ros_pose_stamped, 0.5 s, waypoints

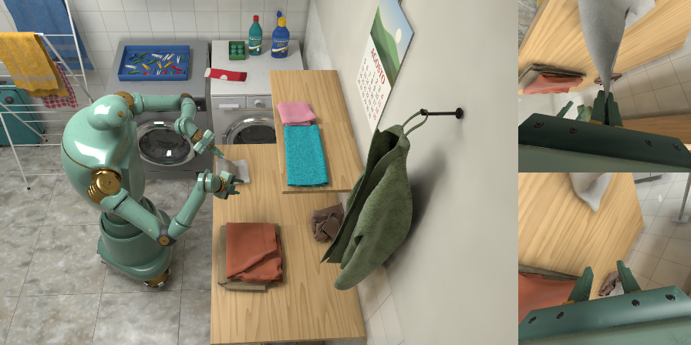R 623 -182 1050, 61 38 -69, 37 63 68, 43. L 544 2 1050, 75 -38 -54, 63 66 41, 3. Base. Camera 609 -1165 2450, 6 60 -80, 100 -6 3
right_pose: {position: {x: 0.6226, y: -0.1819, z: 1.0503}, orientation: {x: 0.301, y: 0.869, z: 0.304, w: 0.248}}
right_gripper: {position: 0.0435}
left_pose: {position: {x: 0.5440, y: 0.0017, z: 1.0498}, orientation: {x: 0.412, y: 0.774, z: 0.010, w: 0.480}}
left_gripper: {position: 0.0027}
base: {forward: 0.0000, left: 0.0000, turn_left: 0.000}

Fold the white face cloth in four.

right_pose: {position: {x: 0.6475, y: -0.1372, z: 1.0386}, orientation: {x: 0.142, y: 0.930, z: 0.231, w: 0.249}}
right_gripper: {position: 0.0400}
left_pose: {position: {x: 0.5167, y: 0.0061, z: 1.0442}, orientation: {x: 0.354, y: 0.784, z: -0.031, w: 0.510}}
left_gripper: {position: 0.0005}
base: {forward: -0.0002, left: 0.0001, turn_left: 0.000}
